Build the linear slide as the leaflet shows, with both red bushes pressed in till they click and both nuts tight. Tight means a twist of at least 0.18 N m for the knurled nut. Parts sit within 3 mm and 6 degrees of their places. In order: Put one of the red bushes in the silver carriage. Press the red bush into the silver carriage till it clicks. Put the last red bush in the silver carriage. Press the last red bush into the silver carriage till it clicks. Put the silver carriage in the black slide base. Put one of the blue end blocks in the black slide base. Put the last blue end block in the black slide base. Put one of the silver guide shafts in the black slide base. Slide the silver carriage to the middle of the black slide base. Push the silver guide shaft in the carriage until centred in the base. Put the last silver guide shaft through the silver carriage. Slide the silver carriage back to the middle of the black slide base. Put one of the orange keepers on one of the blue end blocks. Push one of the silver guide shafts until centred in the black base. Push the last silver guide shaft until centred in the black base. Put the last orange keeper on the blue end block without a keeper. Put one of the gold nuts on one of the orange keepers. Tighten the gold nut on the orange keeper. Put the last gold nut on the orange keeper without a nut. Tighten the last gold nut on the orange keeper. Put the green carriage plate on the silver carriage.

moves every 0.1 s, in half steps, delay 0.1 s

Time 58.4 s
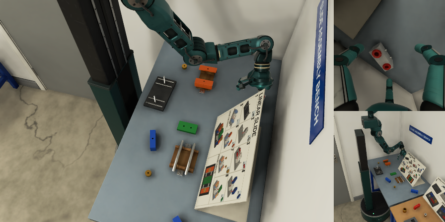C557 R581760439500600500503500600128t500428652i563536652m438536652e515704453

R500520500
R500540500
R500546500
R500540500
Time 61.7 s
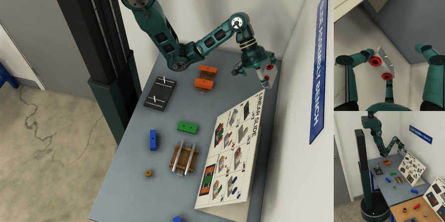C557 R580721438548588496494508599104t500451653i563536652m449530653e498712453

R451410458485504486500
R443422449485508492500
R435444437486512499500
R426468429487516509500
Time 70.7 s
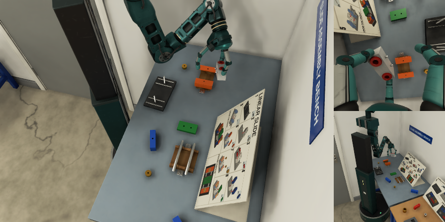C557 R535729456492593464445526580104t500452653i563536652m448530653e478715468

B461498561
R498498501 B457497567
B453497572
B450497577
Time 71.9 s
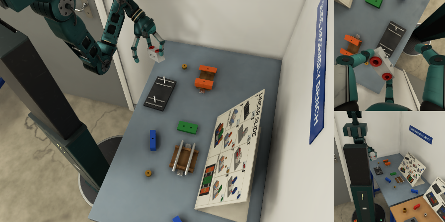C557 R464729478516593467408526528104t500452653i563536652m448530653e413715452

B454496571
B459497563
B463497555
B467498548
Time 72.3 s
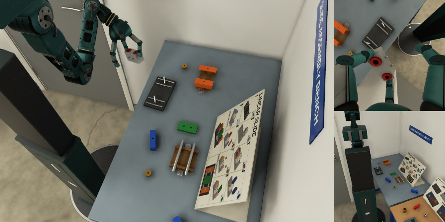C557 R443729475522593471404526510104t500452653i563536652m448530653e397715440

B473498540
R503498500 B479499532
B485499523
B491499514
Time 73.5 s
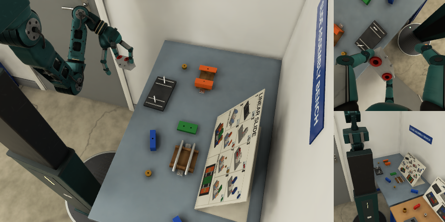C557 R440729464521593471404526511104t500452653i563536652m448530653e394715430

B500499440
R502498499 B500499434
B500499429
B499499424
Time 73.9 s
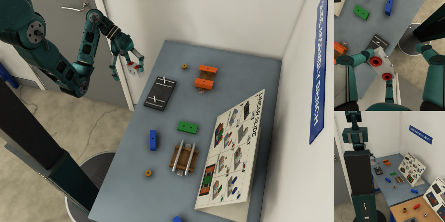C557 R452729452516593467408526529104t500452653i563536652m448530653e400715427

B499499420
B499499417
B500499415
B499499413
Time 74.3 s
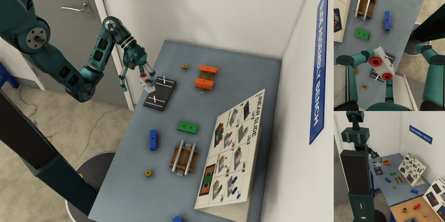C557 R464729434507593464417526550104t500452653i563536652m448530653e407715422

B499499413
R500498500 B499499413
B499499414
B499499417
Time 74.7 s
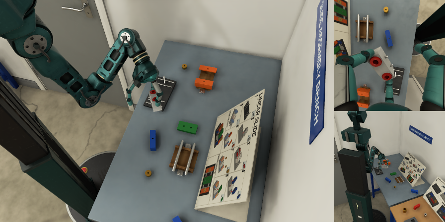C557 R471729412498593464432526569104t500452653i563536652m448530653e413715414

B499499419
B499499423
B499499428
B499498432
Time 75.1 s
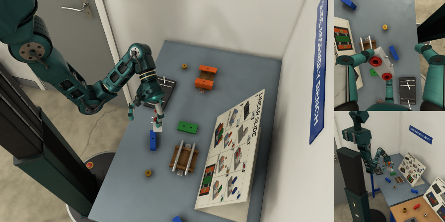C557 R472729391490593465449526582104t500452653i563536652m448530653e416715407

B499498439
B499498445
B499498453
R500498503 B499498460
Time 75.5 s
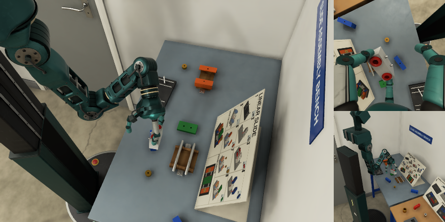C557 R470729377485593467463526589104t500452653i563536652m448530653e418715401

B499498468
B498498476
B498498485
R500498503
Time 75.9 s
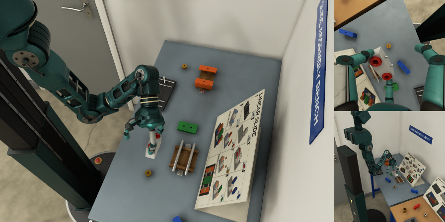C557 R469729370482593468470526592104t500452653i563536652m448530653e418715398

hold
hold
hold
hold
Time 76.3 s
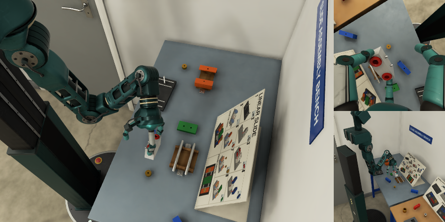C557 R468729370482593468470526592104t500452653i563536652m448530653e418715398

hold
R511502522500490503500 B500500500
R524506546499478508500
R531506566501470513500
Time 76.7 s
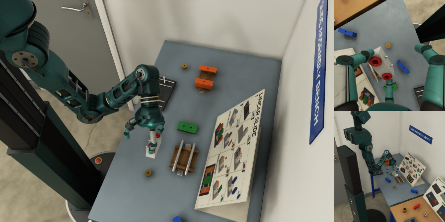C557 R471730374482593467463525590104t500452653i563536652m448530653e419714399

R533504575501466513500
R528504579502466514500
R524504580502466514500
R521502582502466514500
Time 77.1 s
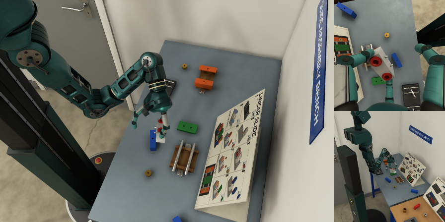C557 R477731390480591462440519578104t500452653i563536652m448530653e423713405

R520502581502464514500
R517502581502466517500
R515504582502466517500
R514504583502466517500
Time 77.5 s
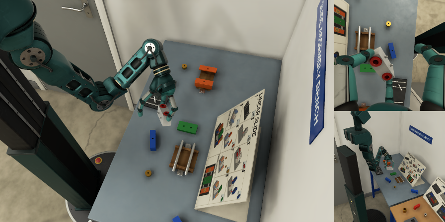C557 R480732407480588457421511560104t500452653i563536652m448530653e427711412

R511506583503466516500
R508506583504468517500
R505508583503468519500
R503512582503468519500
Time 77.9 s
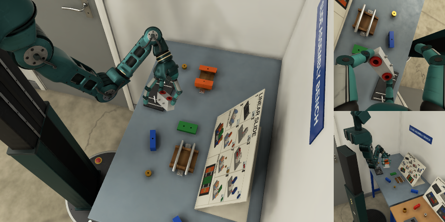C557 R482734425479586453408498539104t500452653i563536652m448530653e430707420

R500518582503468519500
R497524579503468519500
R492528576504468520500
R485538568504468520500
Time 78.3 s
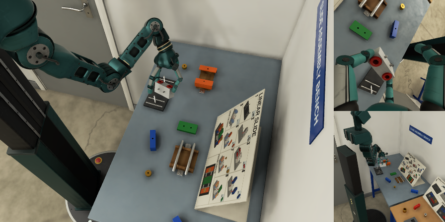C557 R481739441478583449403484517104t500452653i563536652m448530653e432704428

R480548560504470520500
R473558542504470520500
R470564526504472520500
R477560510502480514500
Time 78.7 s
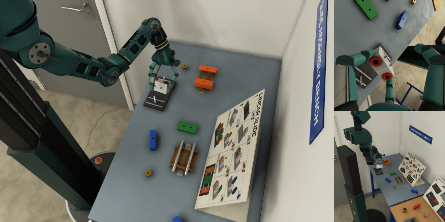C557 R476750450477580445405469496104t500452653i563536652m448530653e430703431

R489548502502490506500
R496526498
hold
hold
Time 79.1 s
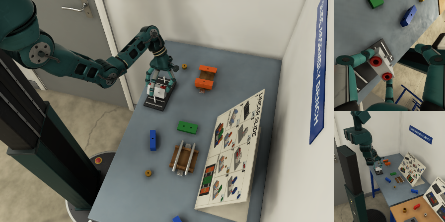C557 R475757451477580445406467491104t500452653i563536652m448530653e429704430

R500498500
R500498500501500502500
hold
hold
R503510503494500502500
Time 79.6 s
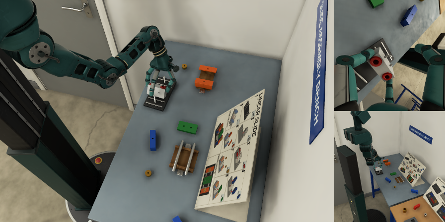C557 R475757451476580445406466491104t500452653i563536652m448530653e429704430

R502520506488500505500
R502524506485498505500
R502520506490498504500
R504514507
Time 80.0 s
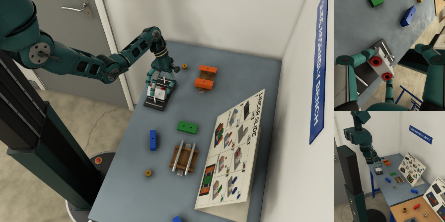C557 R475761451475575439407463493104t500452653i563536652m448530653e433700435

R504508510
R504508510
R504510510
R504512510
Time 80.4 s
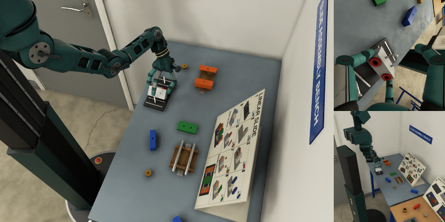C557 R476762453474574438407463493104t500452652i563536652m447530653e435697438

R504512510
R504514510
R502514509
R502514506
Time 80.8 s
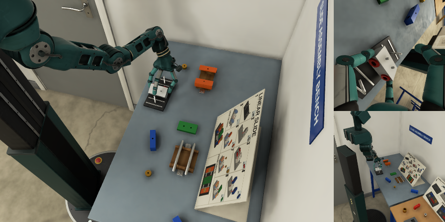C557 R477764456474574438408463493104t500452652i563536652m447530653e436694441

R502514506
R502514506
R502512506
hold
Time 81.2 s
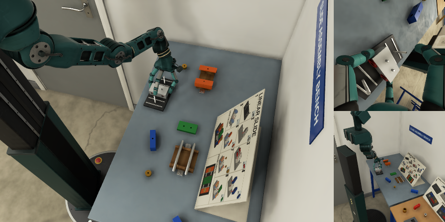C557 R477767457474574438408462493104t500452652i563536652m447530653e439689445

hold
R500500500
hold
hold
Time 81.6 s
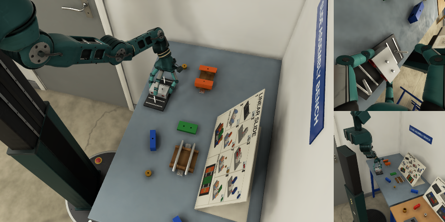C557 R477768457474574438408463493104t500452652i563536652m447530653e439690445

hold
hold
R501502502
R504502502
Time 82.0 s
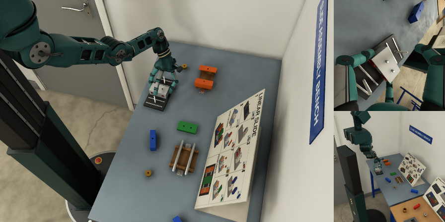C557 R477768457474574438408463493104t500452652i563536652m447530653e439689445

R504500502500502500500
hold
hold
hold
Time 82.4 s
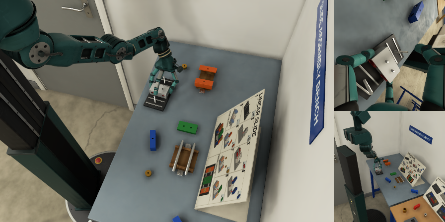C557 R478768457474574438408462494104t500452652i563536652m447530653e440688446

hold
hold
R503502500
hold
hold
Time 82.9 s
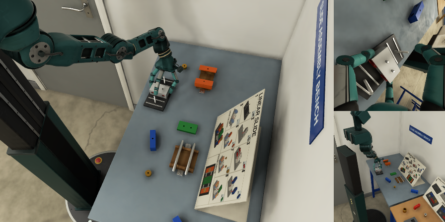C557 R478768457474574438408462494104t500452652i563536652m447531653e441687446

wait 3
Rt500480499m490506499
Rt500474498m488507499
Rt500474497m486508498
Rt500485498m492505499
